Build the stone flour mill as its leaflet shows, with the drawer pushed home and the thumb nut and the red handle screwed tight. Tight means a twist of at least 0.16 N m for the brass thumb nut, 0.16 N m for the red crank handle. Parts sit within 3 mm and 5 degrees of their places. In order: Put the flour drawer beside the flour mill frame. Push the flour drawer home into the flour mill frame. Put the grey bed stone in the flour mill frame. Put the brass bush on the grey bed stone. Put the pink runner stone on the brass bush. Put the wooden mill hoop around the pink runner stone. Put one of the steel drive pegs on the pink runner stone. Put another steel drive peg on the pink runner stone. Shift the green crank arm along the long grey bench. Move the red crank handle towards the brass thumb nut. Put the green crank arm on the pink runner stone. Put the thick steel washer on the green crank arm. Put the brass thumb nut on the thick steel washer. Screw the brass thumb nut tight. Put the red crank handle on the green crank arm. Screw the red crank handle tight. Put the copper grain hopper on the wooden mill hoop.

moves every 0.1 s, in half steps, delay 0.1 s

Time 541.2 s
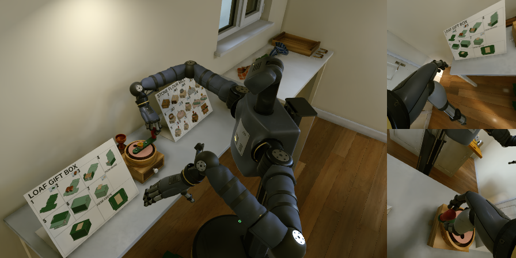C538 R466742560500600500570500428036t515521624i524572625m506572625r490541562l478540557e509685619 L495705417500600500600500500096t515528614i521379614m504378615r487378612l471382591e578684367

R501500498500492500500r500500502
R501500498500476500500r500500502
R500500500500458500500l501500501
R498500499500442500500r500500502
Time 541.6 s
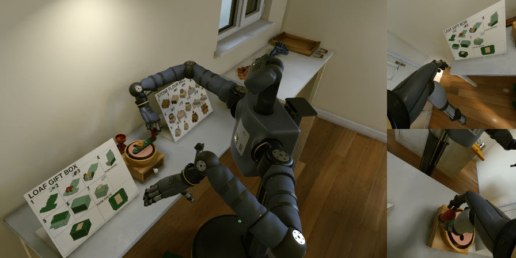C538 R466742559500600500575500434036t515522624i524572625m506572625r490541564l478540559e508685617 L496705417500600500600500500096t515528614i521379614m504378615r487378612l471382591e578684367

R498500499500430500500r500499501l500499501e463494455
R500500500500426500500
R500498500500434500500t500505500i499495500m500494500
R500500500500462500500t500511500i499488500m500488500
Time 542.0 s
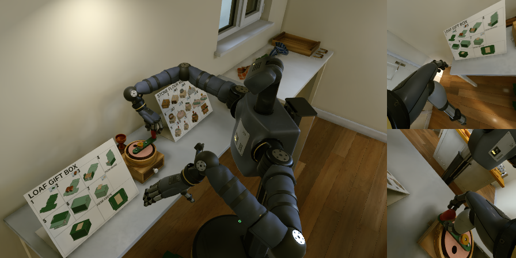C538 R466742559500600500597500477036t515522624i524572625m506572625r490540566l478539560e501684609 L495705417500600500600500500096t515528614i521379614m504378615r487378612l471382591e578684367

R500500500t500509500i500491500m500492500
Rt501509498i500497499m500497498r500500499l501501499
Rt502522492i498493496m500493495r500500497l501500497
Rt504534485i497486494m500486492
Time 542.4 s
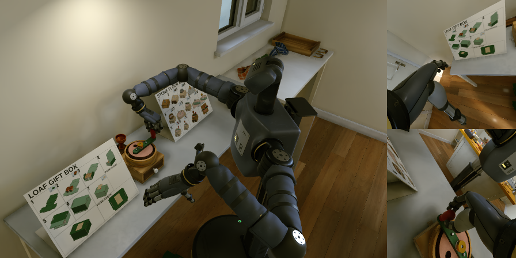C538 R466742559500600500600500493023t515528624i524566625m506565625r490540565l479539559e499684607 L496705417500600500600500500096t515528614i521379614m504378615r487378612l471382591e578684367

R502500501501504498500i498484494r500500497l501500497
R502498501500514500500t504533486i498481494m499482493r500500497l501501497
R501498502500526500500t504532486e510494514
R501500502500532500500m499482492r500500497l500500498
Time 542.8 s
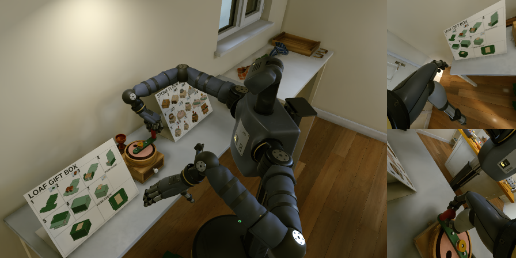C538 R466742559500600500599500489021t515531623i524566625m506566625r490540562l479539556e499685607 L495705417500600500600500500096t515528614i521379614m504378615r487378612l471382591e578684367

R499500502500532500500t506533485r500500497l500500498
R500500500500532500500
R500500500500532500500
R500500500500534500500t511532486i497484495r500501498l500501498
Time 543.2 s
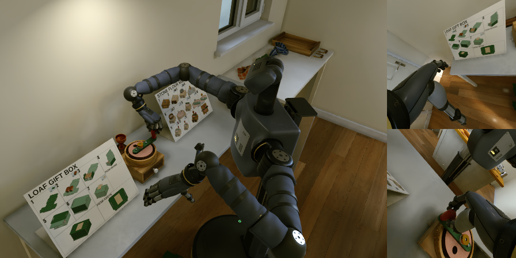C538 R466742559500600500594500467020t510531623i525565625m506566625r490540558l479540553e502684610 L496705417500600500600500500096t515528614i521379614m504378615r487378612l471382591e578684368

R498500501499530502500
R498498501499518502500t515531487i496485495
Rt515530488i496486495r499502499l500501499
Rt516529488m499483493
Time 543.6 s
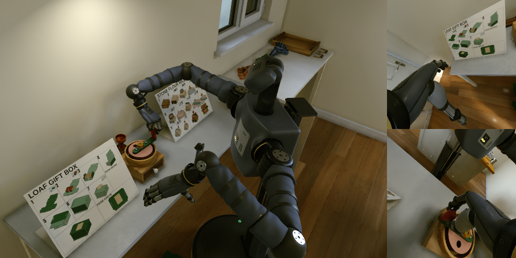C538 R466742559500600500586500449019t508531623i525564625m506566625r491541557l479541551e505685614 L496705417500600500600500500096t515528614i521379614m504378615r487378612l471382591e578684368

Rt516529488
Rt516529488r500501500
Rt516529488m501484493
Rt517529488
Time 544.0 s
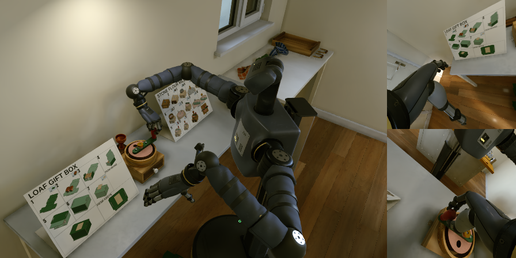C538 R466742559500600500586500449019t509531623i525564625m505566625r490542556l478542551e505685614 L496705417500600500600500500096t515528614i521379614m504378615r487378612l471382591e578684367

R499500502
R499500502t511519494i497490497m499490496
Rt501505499i499497499m499498499
Rt498499500i501500500m499502500
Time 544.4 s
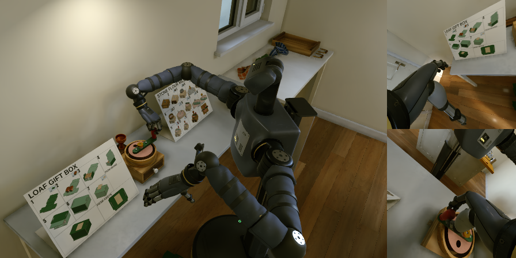C538 R466742559500600500586500449020t512530624i525566625m507565625r490543556l478542551e505685614 L495705417500600500600500500096t515528614i521379614m504378615r487378612l471382591e578684367

Rt498498500i500501500m500503501
Rt500497500i500503500m500504501
Rt501494500i500505500m500506500r500499501l500500501
Rt503490500i499508500m500508500r500499502l500499503
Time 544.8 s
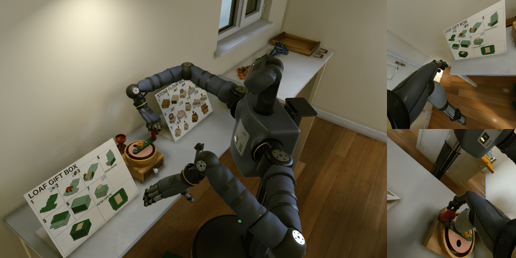C538 R466742560500600500586500449025t509528624i525568625m506568625r490543556l478542551e505685614 L495705417500600500600500500096t515528614i521379614m504378615r487378612l471382591e578684368

Rt504493500i499505500m500505500r500498506l501497504
Rm501502500r500499505l501498505
Rt503499500l500499503
R500494500r500500502l500500502
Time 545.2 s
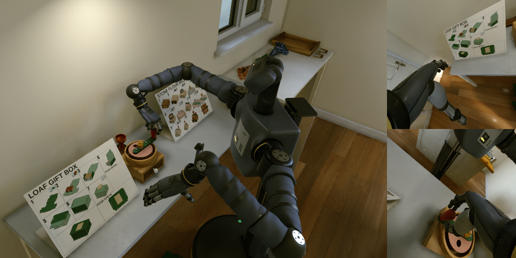C538 R466742559500600500586500449040t513519624i524574625m506575625r490541561l479539555e505685614 L495705417500600500600500500096t515528614i521379614m504378615r487378612l471382591e578684368

R500480500r500500502l500500502
R500464500r500500502
R502452501r500500502l501500502e502478501
R502450501r500500502e501474498
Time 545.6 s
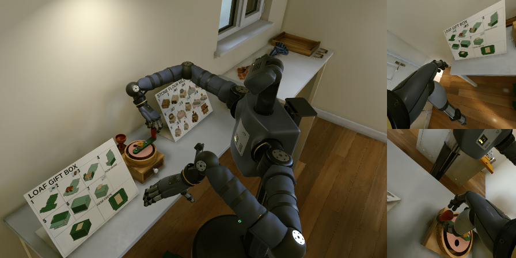C538 R466737560500600500586500449040t515519624i524574625m507574625r490541564l478539558e505683614 L495705417500600500600500500096t515528614i521379614m504378615r487378612l471382591e578684367

R500456500l500500502
R500468500l500500501
R500482500
hold
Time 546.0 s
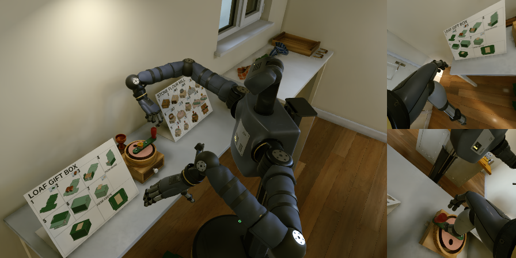C538 R466729560500600500586500449040t515519624i524574625m507574625r490541565l479539560e505680614 L496705417500600500600500500096t515528614i521379614m504378615r487378612l471382591e578684368

hold
hold
hold
R484500491500520500500t500494500i500507500m500507500
R467500484500542500500t500485500i500515500m500515500
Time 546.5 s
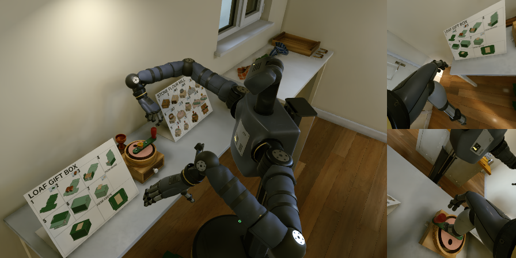C538 R466729559500600500585500448041t515519624i524574625m507575625r490541566l479539560e505680614 L496705417500600500600500500096t515528614i521379614m504378615r487378612l471382591e578684367

R456500478500558500500t500483500i500517500m500517500
R451500477500566500500e503496503
R447500475500570500500e503494503
R445500475500570500500e505494504
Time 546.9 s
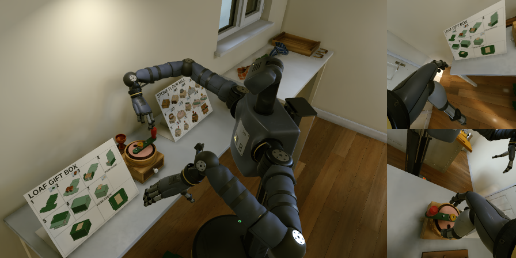C538 R454729554500600500549500413075t515502624i524592625m507592625r490541566l479539560e505679614 L495705417500600500600500500096t515528614i521379614m504378615r487378612l471382591e578683367

R445500475499572502500
R444498477499572502500
R448498480499572502500
R446500486499572502500e505486504
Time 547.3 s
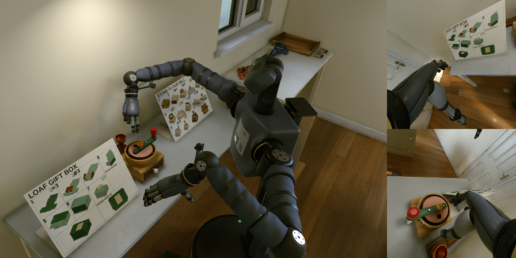C538 R444729550501600500506500400076t515501624i524592625m507592625r490541566l479539560e506679614 L495705417500600500600500500096t515528614i521379614m504378615r487378612l471382591e578684367

R445502494499572502500
R449506503499572502500
R455522518501572502500
R462534530501570502500e512486510
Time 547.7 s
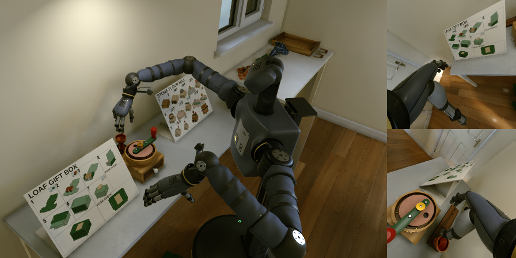C538 R433730549501600500454501411076t515501624i524592625m507592625r490541566l479539560e507676615 L495705417500600500600500500096t515528614i521379614m504378615r487378612l471382591e578684367

R469544539499570502500e514484510
R473550542499572502500
R476554543499572502500e501502502
R476556543501570502500e496518501
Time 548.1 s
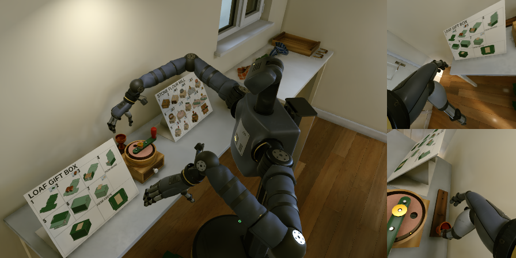C538 R426741558501600500413500451076t515501624i524592625m507592625r490541566l479539560e509674617 L496705417500600500600500500096t515528614i521379614m504378615r487378612l471382591e578684367

R476560545502570501500e492526498
R478558544502570501500
R483546536502558501500
R486534525501542502500
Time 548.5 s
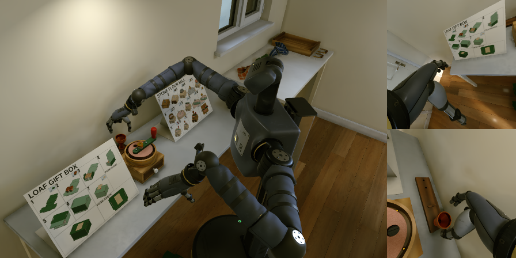C538 R422752566501600500400501493076t515501624i524592625m507592625r490541566l479539560e507678616 L495705418500600500600500500096t515528614i521379614m504378615r487378612l471382591e578684367

R493518515501522502500
R498506506502508501500
hold
R500500500500500500500
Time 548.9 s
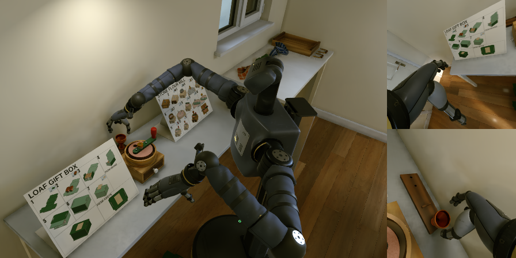C538 R420755569500600500400500508076t515501624i524592625m507592625r490541566l479539560e505680614 L495705417500600500600500500096t515528614i521379614m504378615r487378612l471382591e578684367

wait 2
R502516501
R502532501
R502542501499500498500
R499540502
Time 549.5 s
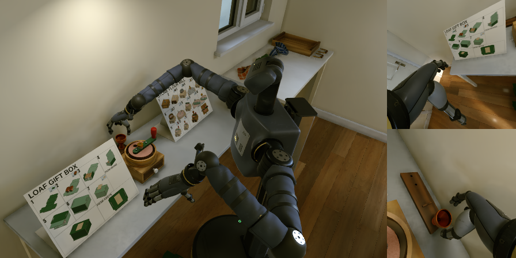C538 R420759569500600500400500507076t515501624i524592625m507592625r490541566l479539560e504682613 L496705417500600500600500500096t515528614i521379614m504378615r487378612l471382591e578684367

R500534500e492508491
R500524500
R500512500
hold
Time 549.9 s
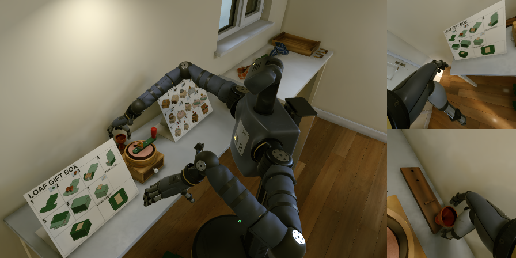C538 R420766569501600500400501507076t515501624i524592625m507592625r490541566l479539560e503684612 L495705417500600500600500500096t515528614i521379614m504378615r487378612l471382591e578684367

R500500500
Rt500507500i500495500m500496500
Ri500494500m500495500
Rt500507500i500494500m500495500
Rt500506500i500494500m500495500
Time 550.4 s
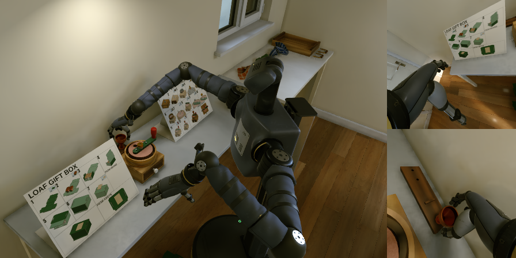C538 R420766569501600500400501507066t515507624i524587625m507589625r490541566l479539560e503684612 L495705417500600500600500500096t515528614i521379614m504378615r487378612l471382591e578684367

Rt500506500i500494500m500495500
Ri500495500m500495500
Rt500505500i500495500m500495500
Rt500500501i500499500m500495500
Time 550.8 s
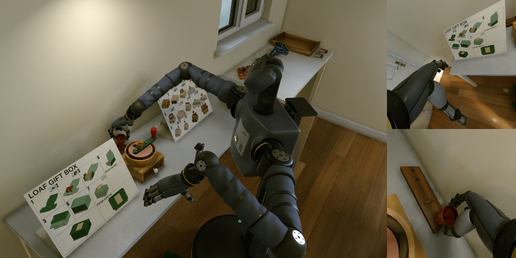C538 R420766569501600500400501507055t515512624i524582625m506583625r490541566l479539560e503684612 L496705417500600500600500500096t515528614i521379614m504378615r487378612l471382591e578684367

Rm500495500
Rt500501500m500499500
Rt501508499i499497500m500499499l500500499
Rt501514499i499494500m500497499r500500497l501500497
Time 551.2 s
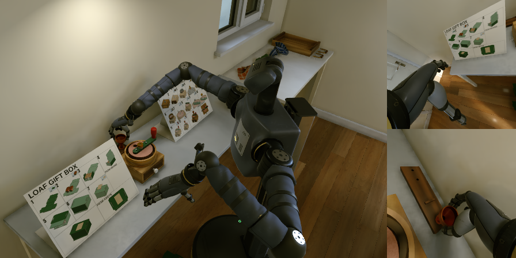C538 R420766569501600500400501507054t515512624i524581625m506580625r490541566l479539559e503684612 L496705417500600500600500500096t515528614i521379614m504378615r487378612l471382591e578684367

Rt501516498i499492499m500494498
Rm500493499r500500497
Rt501515498i500491499m500492499r500500497l501500497
hold
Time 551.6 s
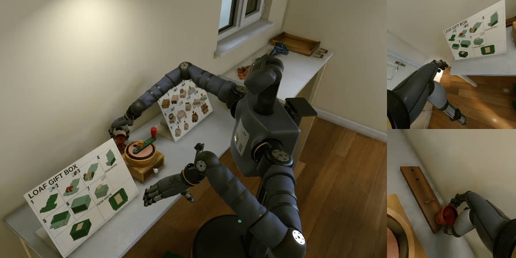C538 R420766569501600500400501507051t515514624i524580625m506580625r490541562l479539556e503684612 L495705417500600500600500500096t515528614i521379614m504378615r487378612l471382591e578684367

Rr500500497
R500498500r500500497l500500498
R500486500
R500472500
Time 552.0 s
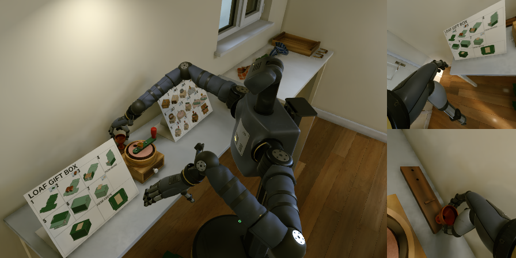C538 R420766569501600500400501507051t515514624i524580625m507580625r490540559l479539554e503684612 L495705417500600500600500500096t515528614i521379614m504378615r487378612l471382591e578684367

R500462500r499501498l500501499
R502456499
R505440497
R509424492r500501499l500501499e514470510
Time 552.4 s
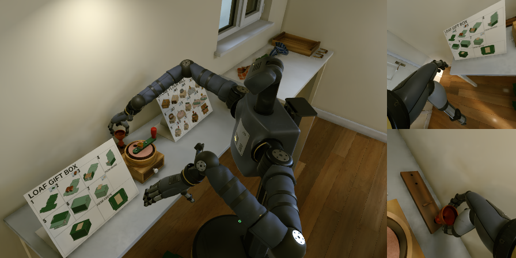C538 R420757569501600500400501507051t515514624i524580625m507580625r490541557l479540552e505681613 L495705417500600500600500500096t515528614i521379614m504378615r487378612l471382591e578684367

R516406482e516458509
R527398473e517456507
R539396460500502500500t500515498r500501499l500501499e515458505
R549406448e511462499
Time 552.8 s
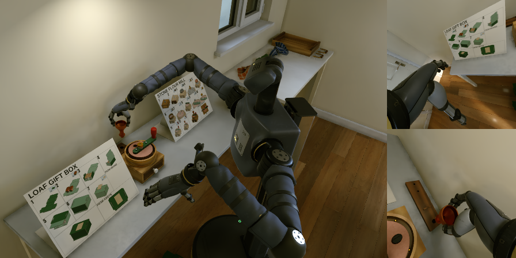C538 R426735563500600500400500508051t515514624i525580625m507580625r490542556l478541551e509671616 L495705417500600500600500500096t515528614i521379614m504378615r487378612l471382591e578684367

R556438440501502498500e504468493
R562474435e497478489
R555494442e493486488
R544498453e492486485
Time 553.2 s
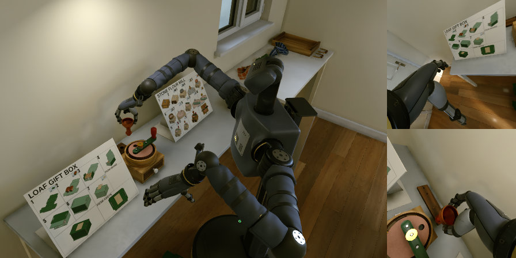C538 R438726550501600500400501509051t514514624i525580625m507580625r490543556l478542551e509666614 L495705417500600500600500500096t515528614i521379614m504378615r487378612l471382591e578684367

R534500462e492488485
R530500471e495492490
R517500484e495500494
R506500494
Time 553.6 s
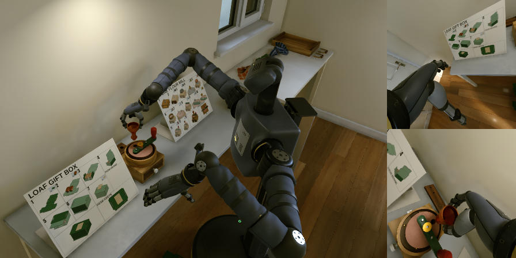C538 R444726544501600500400501509051t514514624i525580625m507580625r490543556l478542551e508665612 L496705417500600500600500500096t515528614i521379614m504378615r487378612l471382591e578684367

hold
hold
Rt502515498i498492499
R500498500500502500500
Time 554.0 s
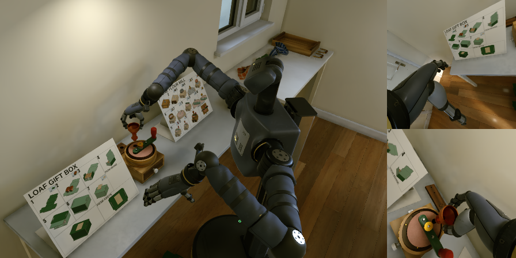C538 R444727544501600500400501509051t514514624i524580625m507580625r490543556l478542551e508665612 L495705417500600500600500500096t515528614i521379614m504378615r487378612l471382591e578684367

hold
hold
R502508501
R502518501501500502500
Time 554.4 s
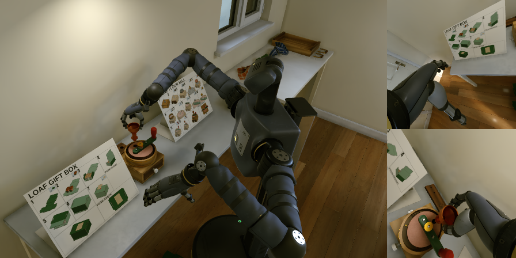C538 R444727544501600500400501510051t515514624i523580625m507580625r490543556l478542551e508665612 L495705417500600500600500500096t515528614i521379614m504378615r487378612l471382591e578684367

R502522501
R502520499
R504524499501500502500
R502526501
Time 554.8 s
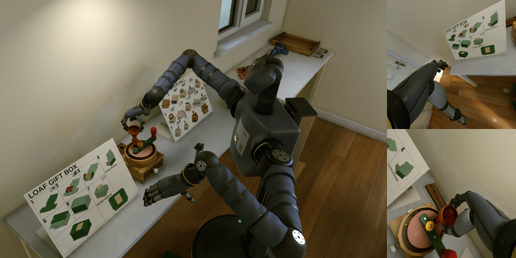C538 R444731544500600501400500510051t515514624i523580625m507580625r490543556l478542551e507666612 L495705417500600500600500500096t515528614i521379614m504378615r487378612l471382591e578684367

R500524500
R500520500
R500518500
R502514501
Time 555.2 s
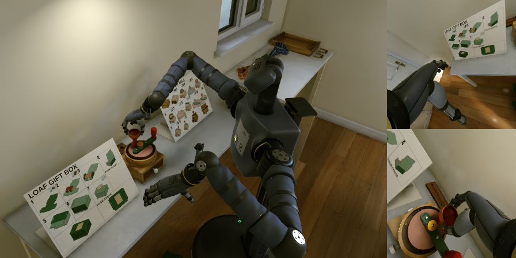C538 R444736544499600501401499510051t515514624i523580625m507580625r490543556l478542551e506669612 L495705417500600500600500500096t515528614i521379614m504378615r487378612l471382591e578684367

R502508501
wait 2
Rt500515498
R500500500
R500508500e499496498
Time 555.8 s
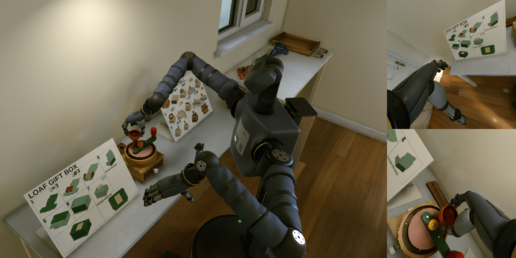C538 R445738544499600501400499510051t515514624i523580625m507580625r490543556l478542551e506670612 L495705417500600500600500500096t515528614i521379614m504378615r487378612l471382591e578684367

R500514500
R500510500
hold
hold
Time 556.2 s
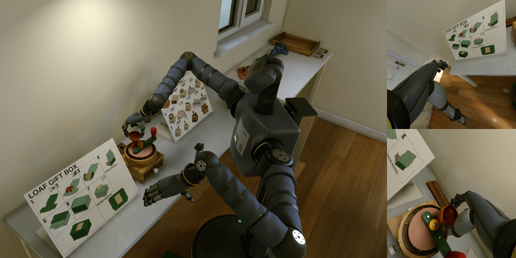C538 R445740544499600501401499510051t514514624i523580625m506580625r490543556l478542551e505670611 L495705417500600500600500500096t515528614i521379614m504378615r487378612l471382591e578683367

Rt500508500i500496500m500497500
R500502500t499500500i500499500m500499500
Rt500498500i500502500m500501500
Rt500497500i500503500m500503500
Rt500497500i500504500m500504500
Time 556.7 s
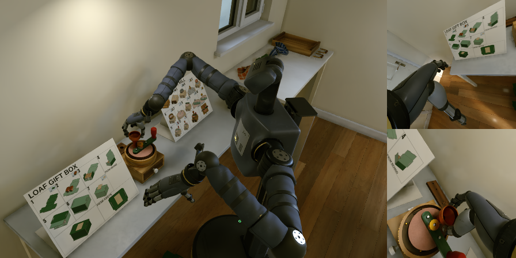C538 R445740544499600501401499510055t514511624i524582625m506581626r490543556l478542551e505670611 L496705417500600500600500500096t515528614i521379614m504378615r487378612l471382591e578683367

Rt500493500i500507500m500508500r500499502l500499501
Rt501493500i500507500m500508500r500497503l501498505
Rr500498506l500499504
Rr500499504l501498504
